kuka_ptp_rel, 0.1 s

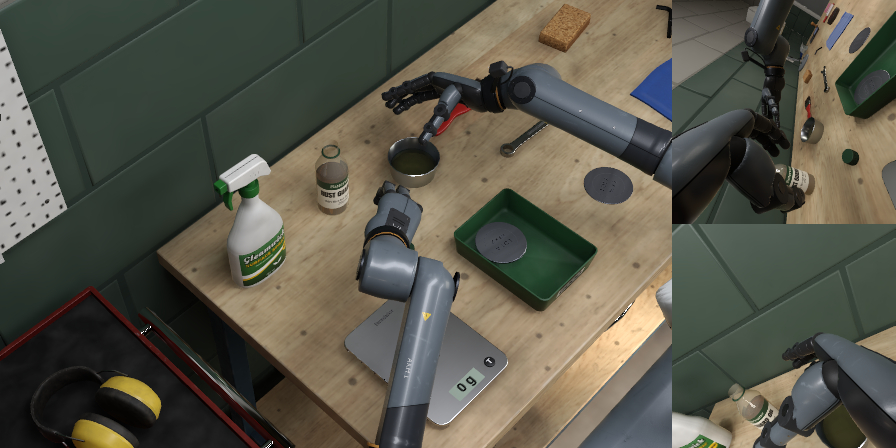R joints 34 58 -25 76 101 -35 39, 736 -313 1076, 26 87 -42, 94 -33 -10, 96, tips 17 -13 122, 29 106 123, 6 107 125, -18 107 121. L joints 35 12 -41 103 24 -55 -17, 602 -119 1067, 52 -15 -84, -27 90 -33, 53, tips 17 -12 124, 27 -81 125, 6 -82 125, -16 -82 121. Torso joints 741. Camera -23 583 2279, 45 -43 -79, -71 -71 -2

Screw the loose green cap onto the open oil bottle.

R: PTP_REL {A1 2.51, A2 -3.37, A3 0.86, A4 -5.54, A5 1.55, A6 -2.33, A7 -6.20}
L: PTP_REL {A1 5.34, A2 -1.03, A3 -1.99, A4 -6.02, A5 3.59, A6 -1.51, A7 6.67}
L: GRIP(53.5)
SET_torso({t1 -0.8})
